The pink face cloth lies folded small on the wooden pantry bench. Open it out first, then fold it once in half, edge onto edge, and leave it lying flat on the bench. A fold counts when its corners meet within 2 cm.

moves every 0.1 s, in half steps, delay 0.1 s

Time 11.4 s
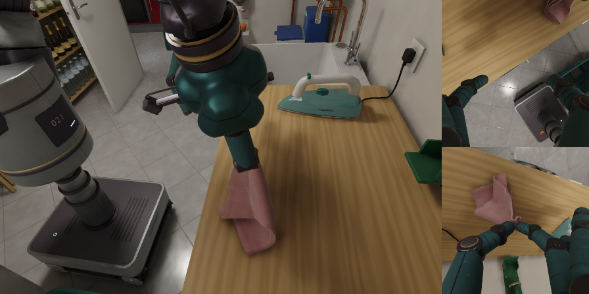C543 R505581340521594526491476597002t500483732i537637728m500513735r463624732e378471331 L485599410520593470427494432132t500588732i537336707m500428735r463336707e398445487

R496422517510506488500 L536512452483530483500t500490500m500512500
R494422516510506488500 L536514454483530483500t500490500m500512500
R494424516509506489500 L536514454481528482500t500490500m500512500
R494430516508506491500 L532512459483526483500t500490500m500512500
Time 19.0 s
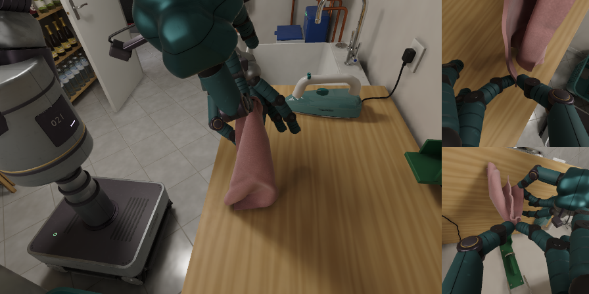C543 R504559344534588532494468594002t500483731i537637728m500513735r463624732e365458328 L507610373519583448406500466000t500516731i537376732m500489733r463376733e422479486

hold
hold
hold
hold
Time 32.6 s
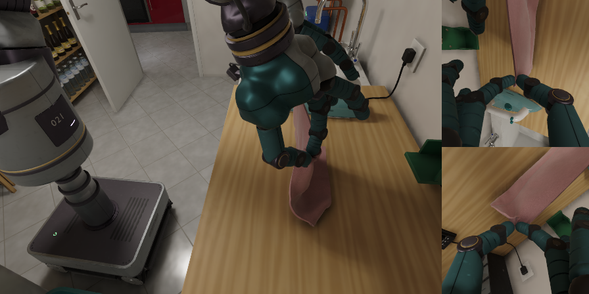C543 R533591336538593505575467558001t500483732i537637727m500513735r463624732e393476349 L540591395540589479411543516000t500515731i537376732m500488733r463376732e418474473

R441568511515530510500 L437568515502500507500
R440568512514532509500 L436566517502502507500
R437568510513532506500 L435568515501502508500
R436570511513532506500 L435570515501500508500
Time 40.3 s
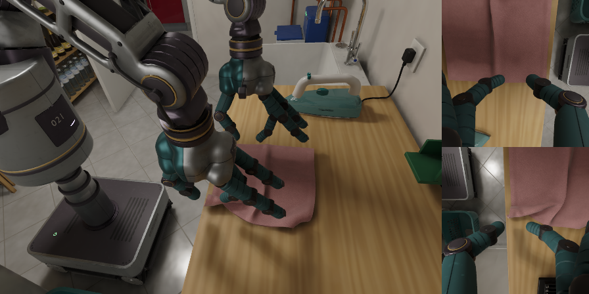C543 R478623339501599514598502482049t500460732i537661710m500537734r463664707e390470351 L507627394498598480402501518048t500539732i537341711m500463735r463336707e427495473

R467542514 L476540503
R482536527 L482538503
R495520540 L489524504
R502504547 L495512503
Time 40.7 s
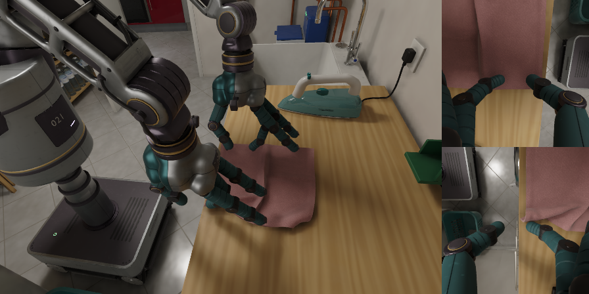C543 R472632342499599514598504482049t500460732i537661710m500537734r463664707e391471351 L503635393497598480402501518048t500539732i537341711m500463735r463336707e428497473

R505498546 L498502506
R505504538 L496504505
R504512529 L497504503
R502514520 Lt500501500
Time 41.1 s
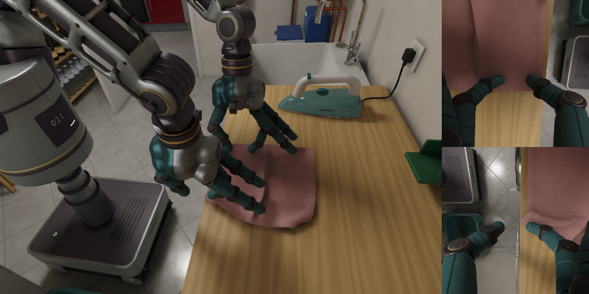C543 R473633350498599514598504482049t500460732i537661710m500537734r463664707e393472356 L503636394497598479402501518048t500539732i537341711m500463735r463336707e428497473

R501506511
R499500504
hold
hold
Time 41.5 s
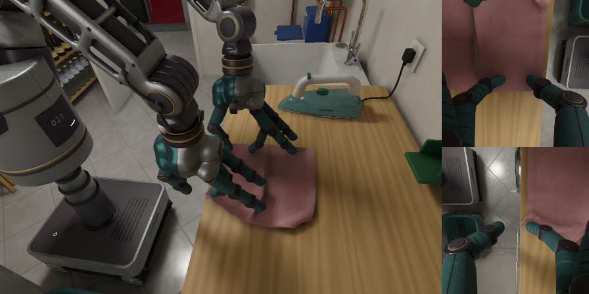C543 R474635352499599514598504482048t500460732i537661710m500537734r463664707e394472356 L503636394497598479402501518048t500539732i537341711m500463735r463336707e428498473

R495500493
R492502485
R488502477
R489500473m500501501 Lt500501501
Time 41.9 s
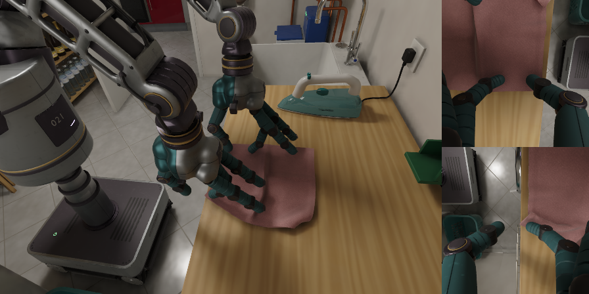C543 R473636350499599514598504482048t500460732i537661710m500536734r463664707e393472354 L503636394497598479402501518048t500539732i537341711m500463735r463336707e428498473

R489500470
R489500470
R487500468 Lm500500499
R485500469m500501501
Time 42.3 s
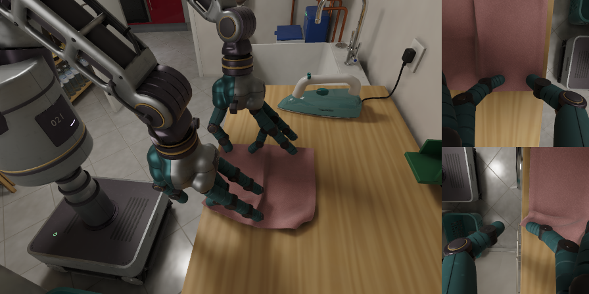C543 R471636344499599514598504482048t500460732i537661710m500536734r463664707e392473350 L503636394497598479402501518048t500539732i537341711m500463735r463336707e428498473

R485500469
R485500469
R485500469 Lt500502500
R486500473 Lm500500501
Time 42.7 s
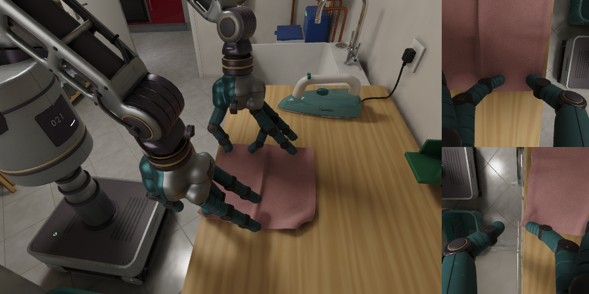C543 R468636337499599514598503482048t500460732i537661710m500536735r463664707e390473347 L503636394497598479402500518048t500539732i537341711m500463734r463336707e428498473

R490500484m500502501
R495500493
Lt500502501
hold
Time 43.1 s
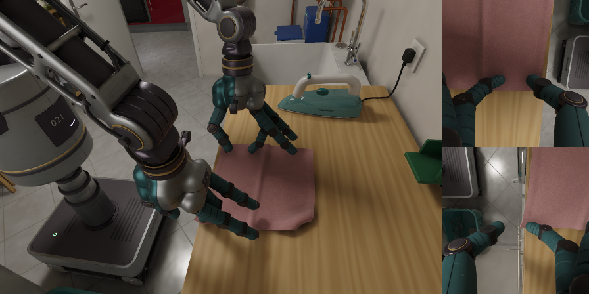C543 R467636334499599514598503482048t500460732i537661710m500536735r463664707e389473345 L503636394497598479402501518048t500539731i537341711m500464734r463336707e428498473

R497496500 L497500503
R499480502 L497486503m500499501
R503462500m500502501 L497468503
R523448501m500501500 L506454502m500499500
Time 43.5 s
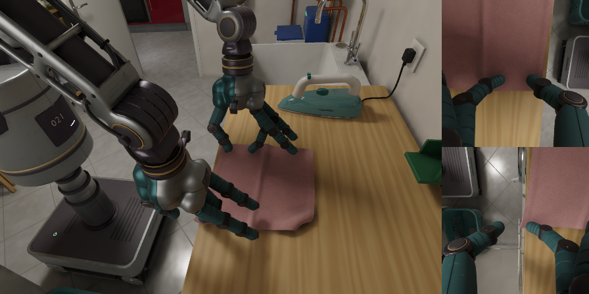C543 R467634334499599514598504482049t500460732i537661710m500538735r463664707e388471346 L503635394497598480402501518049t500541732i537341711m500463735r463336707e427496473

R543448499500502500500m500500499 L518450500501502498500t500499500
R571458497500502497500m500499499 L531460497503502500500m500500499
R589472494500502497500 L539470494506502500500
R599478495500502497500 L545474493506504500500
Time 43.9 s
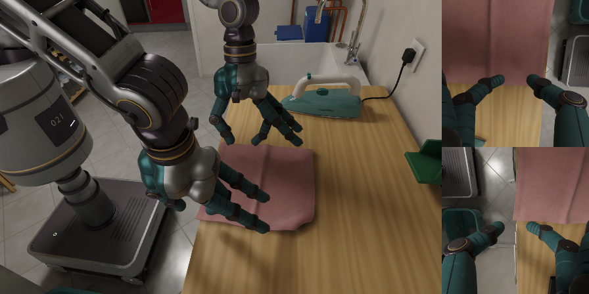C543 R478625333500599514598503481049t500460732i537661710m500537735r463664707e391474348 L507626393498598481402501519049t500540732i537341711m500463734r463336707e427496470

R599476495498504496500 L546472495506504500500
R596474495 L542472496504502498500
R592474497498504493500 L539472497505502497500
R578480498 L534476497505502497500
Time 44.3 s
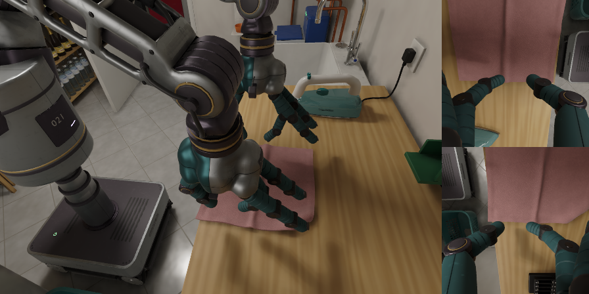C543 R498620331501599514598502479049t500460732i537661710m500537735r463664707e400489350 L517621392497599484402501521049t500540732i537341711m500463734r463336707e428505462

R559486498498502493500 L525484498
R533494499 L513490500
hold
R497496503
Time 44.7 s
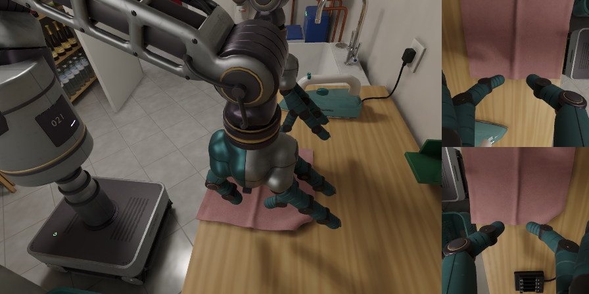C543 R509619330503599513597500478049t500460732i537661710m500537735r463664707e403497352 L523619391497599486402501522049t500540732i537341711m500463734r463336707e427511457

hold
hold
hold
L495498503
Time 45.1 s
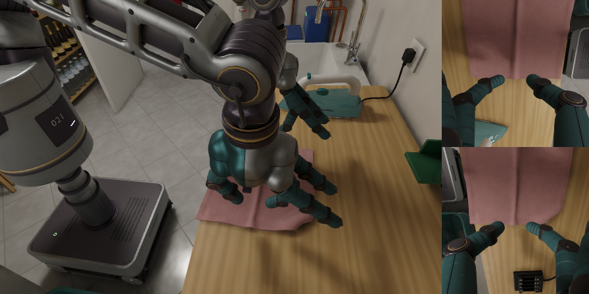C543 R508618330504599513597499478049t500460732i537661710m500537735r463664707e403496351 L522618391498599486402501522049t500540732i537341711m500463734r463336707e427511457

R497494503 L493496505
hold
hold
hold
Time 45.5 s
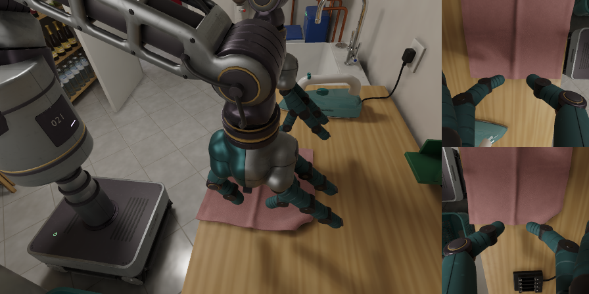C543 R509618331504599513597499478049t500460732i537661710m500537735r463664707e403496351 L522618391498599486402501522049t500540732i537341711m500463734r463336707e427510458

hold
L497520503497502500500
L496546505493502502500
L495568506490502502500
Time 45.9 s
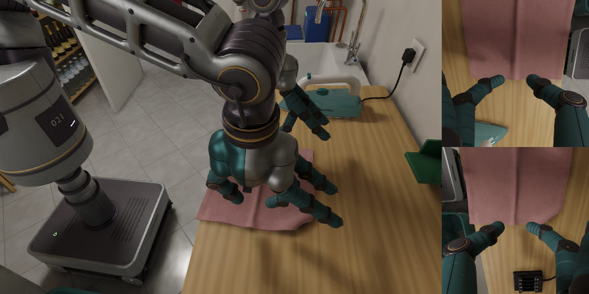C543 R508618331504599513597499478049t500460732i537661710m500537735r463664707e403496351 L522623391497599484403501523049t500540732i537341711m500463734r463336707e428513458

L496570505490502502500
L496558502
R496494502 L496544502
L496522502
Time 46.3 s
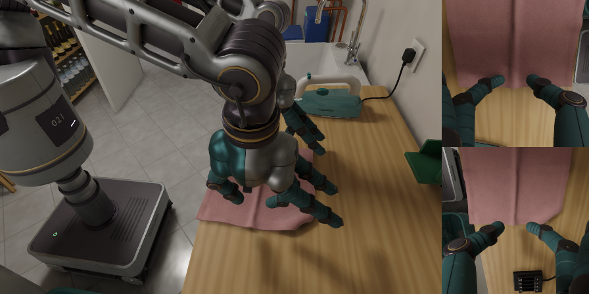C543 R509618330504599513597499478049t500460732i537661710m500537735r463664707e403496351 L522636391495598480403500524049t500540732i537341711m500463734r463336707e429523459

R496494505 L496506507
R500498518 L499506520
R503498534 L503504534
R507498545 L504504545m500500501
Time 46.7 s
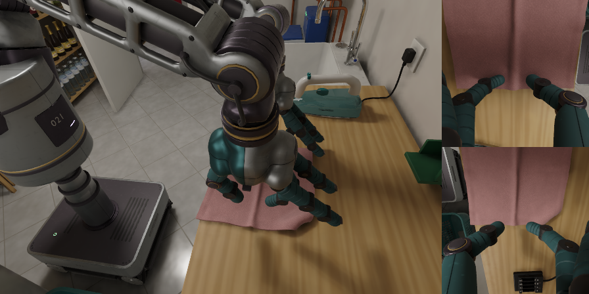C543 R509618333504599513597499478049t500460732i537661710m500537735r463664707e403495353 L523636393495598480403500523048t500539732i537341711m500463734r463336707e430522461

R505496546 L504504548
R505496546500502500500 L504504548t500501500
R504496545 L504504545
R504496545 L504504545
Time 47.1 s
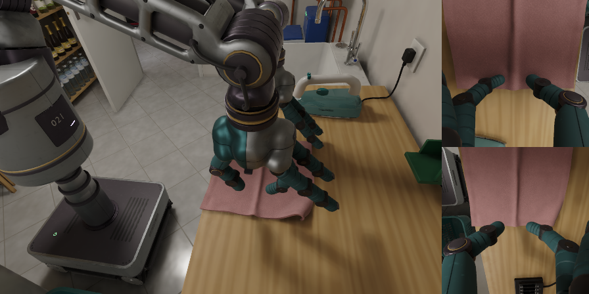C543 R510618342504599513597499476049t500460732i537661710m500537735r463664707e404493357 L524636402496598480403501523047t500539732i537341711m500463735r463336707e431519467

R505496546 L504504545
R506496542 L504504545
R505496538e509512526 L502504541t500502501
R501496524 L499504526
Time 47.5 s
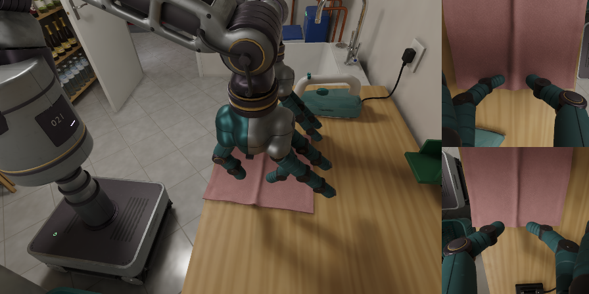C543 R512618350504599513597499476049t500460732i537661710m500537735r463664707e405492362 L526636409496598480403501523047t500539731i537341711m500463735r463336707e432517472

L497504513
L495504503501502498500
hold
Lt500502501
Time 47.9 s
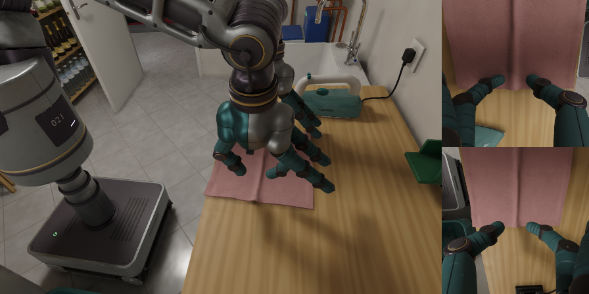C543 R512618352504599513597499477049t500460732i537661710m500537735r463664707e405492363 L526636410496598480403501524048t500539732i537341711m500463735r463336707e432517473

L496504505
hold
hold
Lt500502501
hold
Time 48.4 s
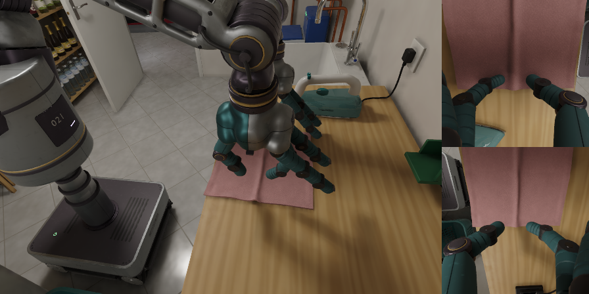C543 R512618351504599513597499477049t500460732i537661710m500537735r463664707e405492363 L526636411496598480403501524048t500539732i537341711m500463734r463336707e432517473

Lm500500499
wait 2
R497520500 Lt500503501
R498546499
R498566499 Lm500500501
R498566499500500497500
R497556500
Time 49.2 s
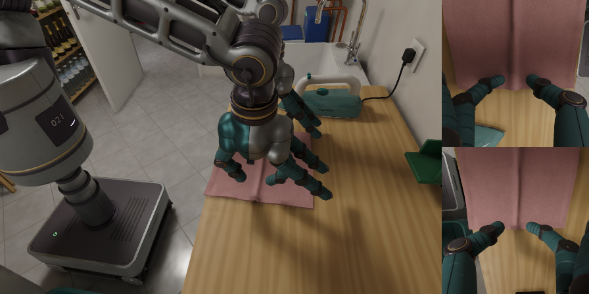C543 R512628351503599513597500477049t500460732i537661710m500537735r463664707e407499362 L526636411496598480403501524048t500539732i537341711m500463734r463336707e432517473

R496542502
R499522502 Lm500499500
hold
hold
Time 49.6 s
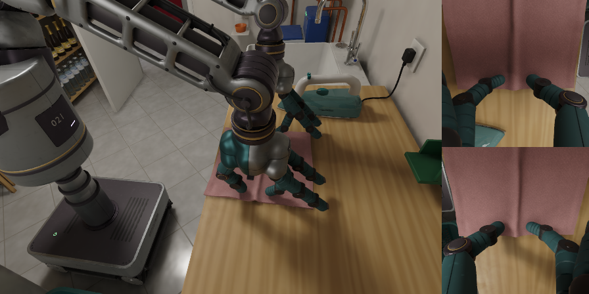C543 R512636351504599513597499477048t500460732i537661710m500537734r463664707e408502361 L526636411496598480403501524048t500540732i537341711m500463735r463336707e432517473

hold
R499504502
R499506502
hold
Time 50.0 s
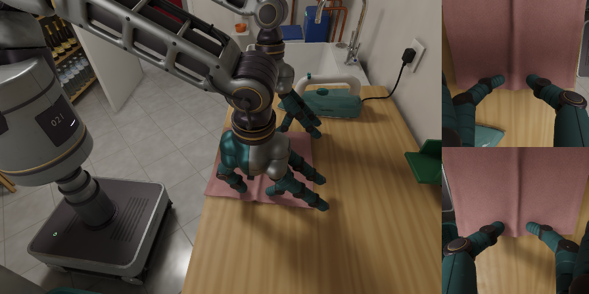C543 R512636351504599513597499477048t500460732i537661710m500537734r463664707e408503361 L526636411496598480403501524048t500540732i537341711m500463734r463336707e432517473

R496506502
hold
Rt500500501
Rt500502500i500503497m500498500 Lt500498500i500495496m500502500
Rt500504500m500496500 Lt500495499i500496496m500507498r500501501
Rt500501500m500498500 Lt500484495i500501500m500524492r500505504
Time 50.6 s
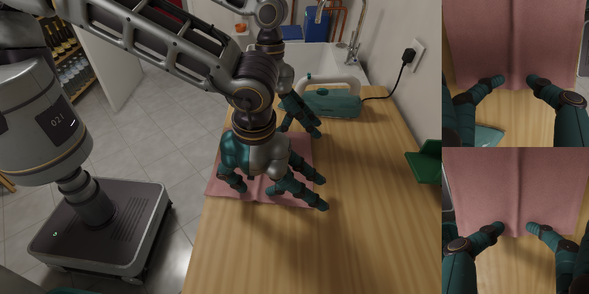C543 R512636351504599513597499477047t500461732i537660710m500536734r463664707e408503361 L526636411496598480403501524047t500539732i537338709m500464734r463336707e432517473

R499504502t500505499i500502499m500493498r500497503 Lt500474491i500508507m500537485r500510508
Rt500508498i500496503m500489497r500491508 Lt500473491i500510508m500536485r500510509
Rt500509498i500491507m500488497r500488510 L497500500t500479493i500510508m500524490r500510508e500518503
Rt500507499i500490508m500491498r500488509 Lt500483494i500510508m500519493r500510507e502514504
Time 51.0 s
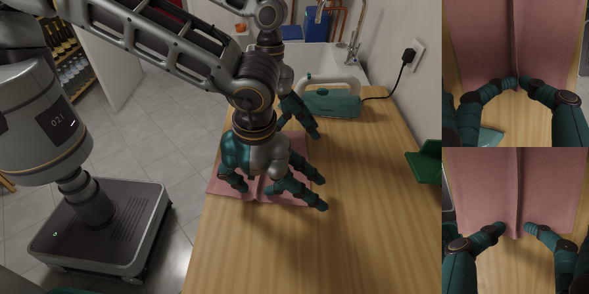C543 R512636351504599513597499477033t500466730i537657712m500527732r463659711e408503362 L526637411496598480403501524001t500521726i537346716m500491725r463346715e432517473

R496502502498500496500t500506500i500490508m500494499r500489508 L496498502498500499500t500482494i500511507m500520492r500511507
Rt500505499i500489507m500495499r500489507 L496500502498500499500t500481493i500511507m500522491r500511507
R496502502t500505500i500490507m500496500r500489507 Li500508505r500511507
R497504500t500504500i500493505m500496500r500489507 L496502502500500497500t500480492i500510505m500524490r500511506
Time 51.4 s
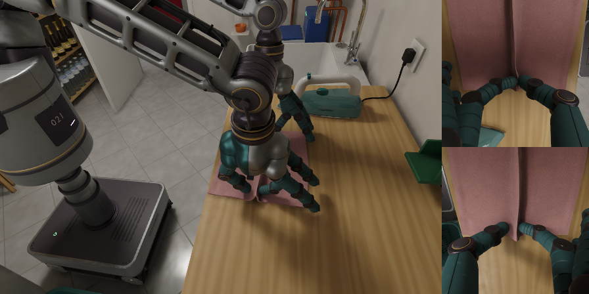C543 R512637351505599513597498477018t500473729i537643723m500519731r463644722e408502362 L526637411496598480403501524000t500520728i537359724m500491727r463359724e432517475

Rt500504500i500492504r500489506 Lt500479491r500509505
Rt500504500i500498501m500496499 Li500507504m500525489r500507503
R498502499m500496499r500494503 L497502500t500478491i500507503r500506503
Rt500503500i500496502r500494503 Lm500526488r500505502
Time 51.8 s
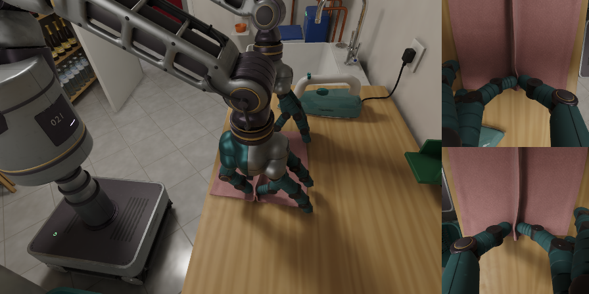C543 R512637351505599513597498477009t500478728i537637727m500515730r463632729e408502362 L526636411497598480403502524000t500520729i537369729m500491728r463371730e432516475

Ri500496502m500497500r500494502 Lr500504502
R497496500t500502501i500496502m500497500 L496498502t500477490i500503501m500527487r500503501
R500480500t500502501i500496502r500497501 L499480502498500496500
R504458501t500503500m500497499 L503460500497500495500
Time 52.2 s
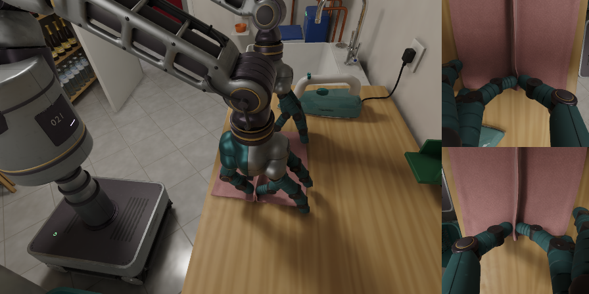C543 R512636351505599513597498477005t500480729i537634729m500513731r463625732e408501361 L526636411497598480403502524000t500520730i537375732m500491728r463375732e432514476

R507436501t500504500i500496501m500496499 L506436500496500492500t500476489
R508424499500498497500t500504499i500497501m500495499 L505424497496500492500m500528486
R511422496i500497501 L508420496496500492500
R515424497498500496500t500505499i500495502m500494498 L514422496496500492500
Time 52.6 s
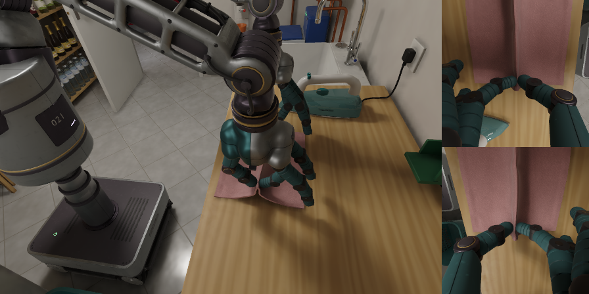C543 R514624350507599513597496477004t500481730i537629730m500513731r463624732e406494362 L528624410503597478403508524000t500519730i537376732m500491728r463376732e430502480

R522422495498500493500m500494498 L521422497496500492500
R525416495496500489500 L527418496496500489500
R528414492498500487500m500493498 L528414495496500489500
R528416495498500487500t500505498 L526416494496500489500
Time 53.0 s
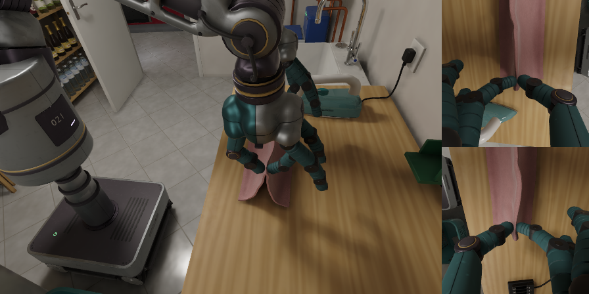C543 R520609349512599511597490477004t500482730i537624732m500513732r463624732e403486362 L533609409510596476404516524000t500519730i537376732m500491729r463376732e428493481

R524430494498500490500m500492497 L524428494496500489500
R518446497499500492500t500506498 L519446496498500490500
R508468499 L510468501
R503486500500500497500 L502486501
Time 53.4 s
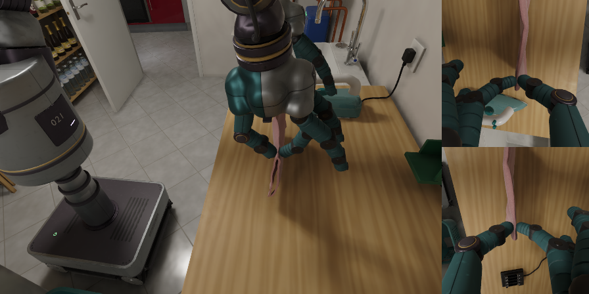C543 R525596348519598510596484478003t500482730i537624732m500513732r463624732e401482362 L538596408516595474405523523000t500519730i537376732m500491729r463376732e426489481

hold
hold
R496496502
hold
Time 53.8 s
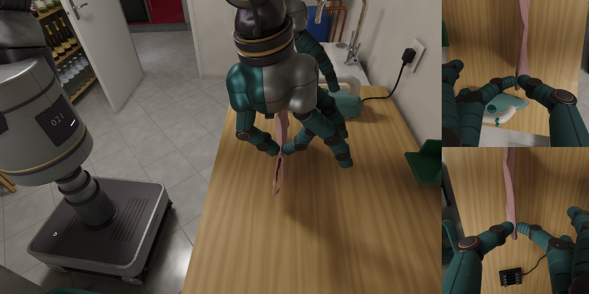C543 R525596348519598510596483478003t500482730i537624732m500513732r463624732e401482362 L539596408517595474405523523000t500519730i537376732m500491729r463376732e426489481

L496494502
L497494500
hold
hold
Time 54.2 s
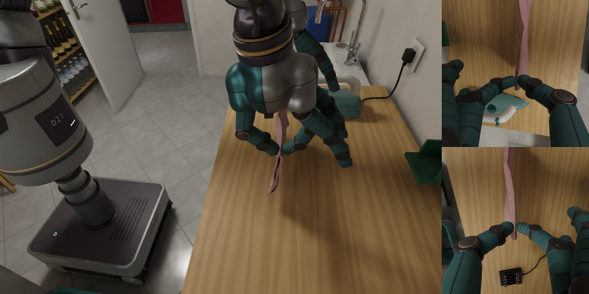C543 R525596348519598510596483478003t500482730i537624732m500513732r463624732e401482362 L539595408517595474406523523000t500519730i537376732m500491729r463376732e426489481

hold
L496496502
hold
hold
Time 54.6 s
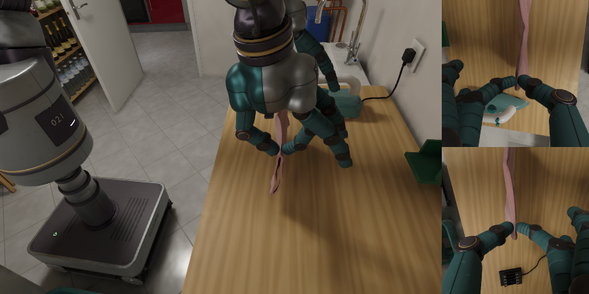C543 R525596348519598510596483478003t500482730i537624732m500513732r463624732e401482362 L538595408517595474406523523000t500519730i537376732m500491729r463376732e426488481

hold
hold
hold
hold
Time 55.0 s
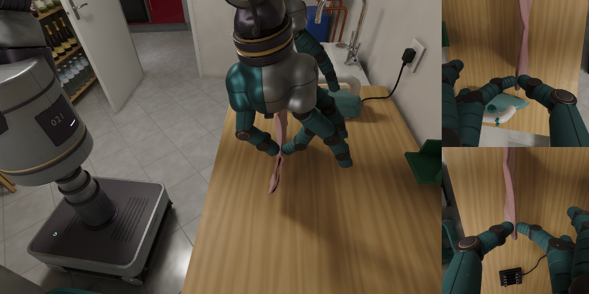C543 R525596348519598510596483478003t500482730i537624732m500513732r463624732e401482362 L538595408517595474406523523000t500519730i537376732m500491729r463376732e426488481

hold
R494498500498500499500 L496500502
R486516504498500493500 L486516504498500496500
R472536508498500487500 L474534506499500492500
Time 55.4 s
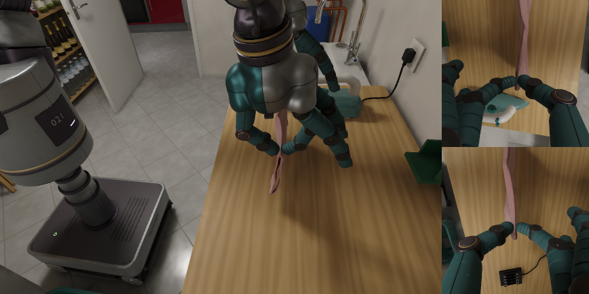C543 R525596348520597509596482478003t500482730i537624732m500513732r463624732e400480362 L538596408517595474406523523000t500519730i537376732m500491729r463376732e426488482

R458552512496500483500 L460550510499500489500
R453556512496500481500 L454554508499500489500
R447558513494500479500 L450560510497500485500
R446560512495500478500 L447560510496500483500
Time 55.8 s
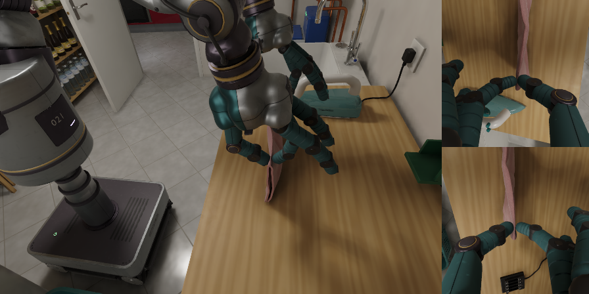C543 R518608350532595507593471478003t500482730i537624732m500513732r463624732e393468360 L531607409524593474407530523000t500519730i537376732m500491729r463376732e422479488

R443558515495500478500 L443558512496502481500
R440556512494500479500 L440554512494502479500
R440552515496500481500 L438552511494500479500
R440550515496500481500 L437550512496500481500t500476489
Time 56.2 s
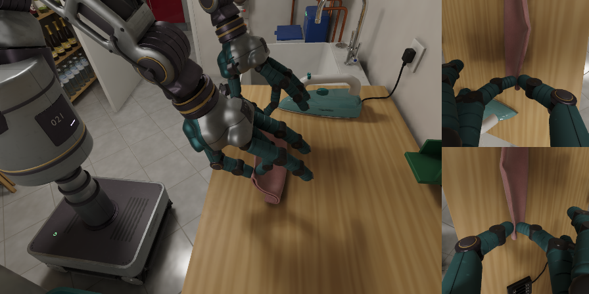C543 R508620352547588503587455480003t500482730i537624732m500513732r463624732e388462356 L521619412538588470413545521000t500519730i537376732m500491729r463376732e417470486

R443546512497500485500 L441544511497500485500
R446538512498500487500m500491497 L444540510499500489500
R450532513498500490500 L448536511499500492500m500529485
R449532514498498493500 L448534511501500493500e480504415
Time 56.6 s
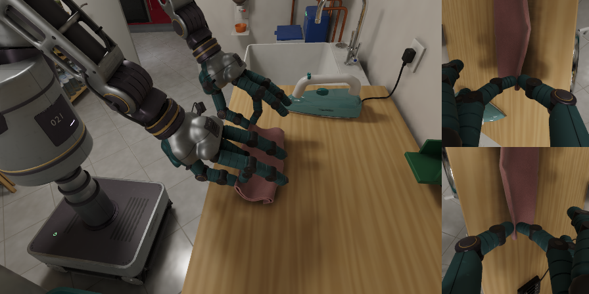C543 R497629354557582501580444481003t500482730i537624732m500513733r463624732e386463352 L511628414548581467419556519000t500519730i537376732m500491729r463376732e412465471

R451530514498498493500t500506498 L450530513502500491500e482510416
R457524511499500492500i500501500r500501500 L454526508502500491500t500478490m500527487e487514429
R474512509t500504499i500511495m500494498r500511495 L474512506t500483493m500520491r500501500e493512455
Rt500498500i500522488m500502500r500522488 Lt500484494m500518493r500501500e500510479
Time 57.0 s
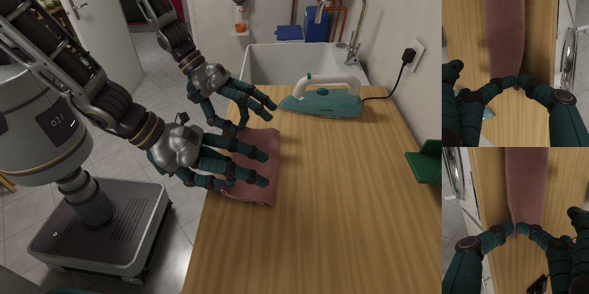C543 R488634356563578500576438482003t500482730i537625732m500514733r463625732e386466348 L502634416554577466423561519000t500519730i537376732m500490729r463376732e409466458

R499496502t500493501i500529482m500509501r500529482 L500498503t500489496i500490495m500511496r500490495
R499494502t500494502i500526482m500507502r500526482 L499494502t500499499i500473485m500498501r500478488
R493492502t500488502i500519485m500511501r500519485 L493492502t500510501i500471483m500484504r500466479
R489490504t500490502m500504501 L489488504500500500500t500506501i500473482m500488505r500477485
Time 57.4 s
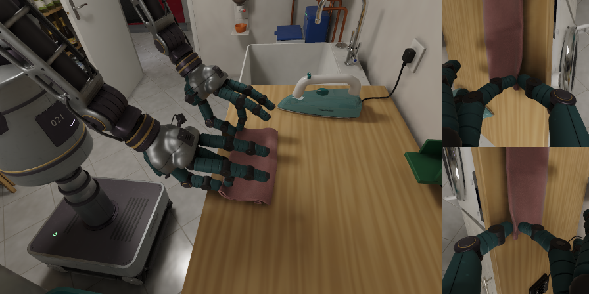C543 R488634356563578500577438482013t500480731i537657713m500521734r463657713e386465348 L502634416553578467423561519003t500520731i537358723m500489731r463361725e408465457

R486488504t500484502m500507500 L486486504t500511502i500483487m500484504r500484488
R485486506t500489502m500502500 L486484504t500504501m500495501r500490492
R483484504t500485501m500507500 L485482506t500508500i500497497m500492500
R482484506t500490501m500503500 L485482506t500502500m500499500
